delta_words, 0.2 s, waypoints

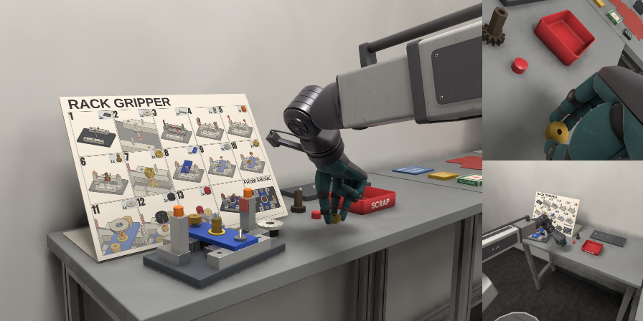R 176 241 826, 0 100 0, 68 0 74, 17, tips 15 30 122, 24 62 122, 6 63 123, -8 28 65, -17 31 56. Camera 280, 0 16 99, 100 1 0

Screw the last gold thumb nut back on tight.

R left 10 up 4 near 9 ccw 6 close 15t502513495i499494498m500493497r500500498l501500501
